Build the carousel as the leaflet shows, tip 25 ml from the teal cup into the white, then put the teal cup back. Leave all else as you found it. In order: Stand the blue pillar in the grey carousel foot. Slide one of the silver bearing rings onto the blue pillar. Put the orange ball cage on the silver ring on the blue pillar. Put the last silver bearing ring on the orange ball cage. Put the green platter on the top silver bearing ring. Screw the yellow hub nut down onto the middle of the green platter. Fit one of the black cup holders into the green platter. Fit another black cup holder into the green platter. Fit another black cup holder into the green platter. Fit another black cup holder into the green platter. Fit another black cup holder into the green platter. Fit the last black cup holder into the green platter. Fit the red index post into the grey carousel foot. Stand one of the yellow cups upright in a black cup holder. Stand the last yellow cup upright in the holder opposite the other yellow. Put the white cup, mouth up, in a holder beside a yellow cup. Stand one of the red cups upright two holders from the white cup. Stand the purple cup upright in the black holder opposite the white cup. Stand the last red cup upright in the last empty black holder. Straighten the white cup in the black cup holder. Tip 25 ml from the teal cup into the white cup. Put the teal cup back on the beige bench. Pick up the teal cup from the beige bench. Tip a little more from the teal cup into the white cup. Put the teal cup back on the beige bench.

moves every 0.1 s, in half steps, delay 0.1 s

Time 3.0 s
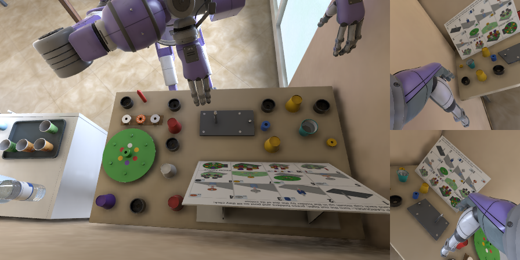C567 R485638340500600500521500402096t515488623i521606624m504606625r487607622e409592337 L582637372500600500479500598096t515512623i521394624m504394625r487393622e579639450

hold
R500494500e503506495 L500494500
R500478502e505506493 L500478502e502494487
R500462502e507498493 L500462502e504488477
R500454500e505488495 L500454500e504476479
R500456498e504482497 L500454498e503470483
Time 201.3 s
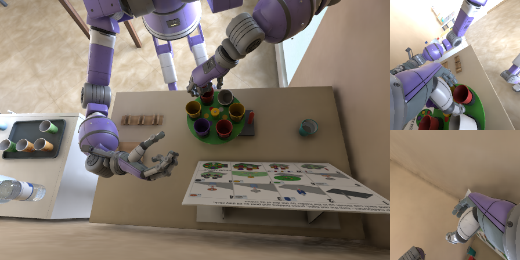C567 R464622288580475555552483416049t515515624i523579625m506579625r490540566e386658348 L490648342502600497597499522059t515491624i524417625m507416626r490460565e572605390

L597488443493468497500
L605498443491462496500
L604502448491456496500
L604506450489450494500e515508536
L605508452488446492500e515512536
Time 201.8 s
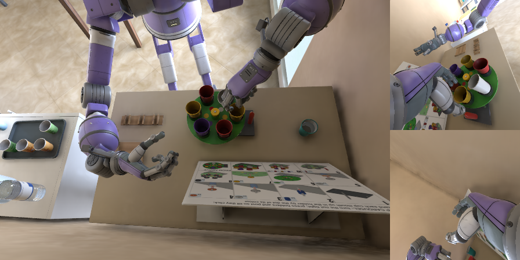C567 R464622288580475555552483416049t515515624i523579625m506579625r490540566e386658348 L516644327506600492586499552060t515491624i523416625m507416626r490460566e577605401

L608514457490444490500e512508532
L609516461492446489500e508506523
L612522469492450491500
L610530477492458491500
L602540491495468493500
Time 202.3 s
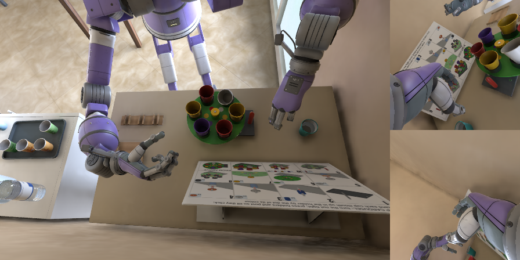C567 R464622288580475555552483416049t515515624i523579625m506579625r490540566e386658348 L545648316518598490551499586060t515491624i523416625m507416626r490460566e580608408

L588546504497474493500
L559548509497482494500
L530544510499488496500
L509526506
hold
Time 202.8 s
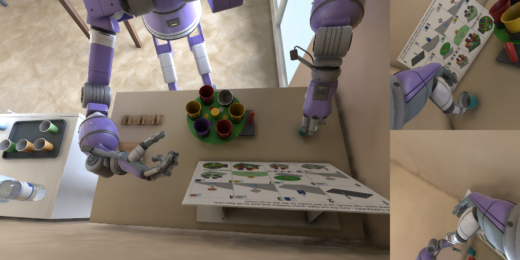C567 R464622288580475555552483416049t515515624i523579625m506579625r490540566e386658348 L565660316525597492531499595060t515491624i523416625m507416626r490460566e581611414

hold
hold
hold
R513496514493496505500t500495500i500505500m500505500
R526496530486490511500
R539502544475482517500
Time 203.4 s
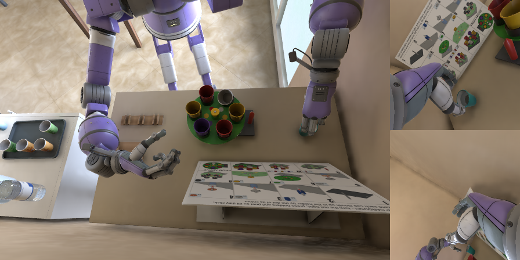C567 R467622291579481558555481419056t515511624i523583625m506583625r490540566e387657348 L565660317525597492531500595060t515491624i523416625m507416626r490460566e581611414

R549512552465476521500t500498500
R549516552459472522500
R545516546455470523500
R540514541451470521500
R538514540451470520500
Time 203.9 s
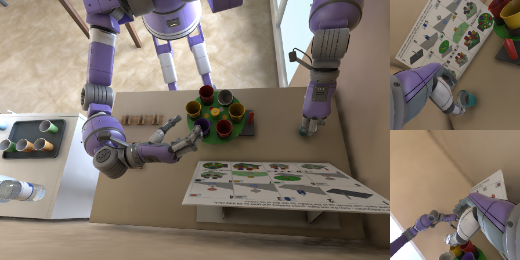C567 R477627303564516575576469442059t515510624i523584625m506584625r490540566e392652342 L565660316525596492531500595060t515491624i523416625m507416626r490460566e581611414

R533514536450470516500
R536512538448470514500e534456477
R536512540449470510500e531462482
R536514542449470508500
R539518545448470504500
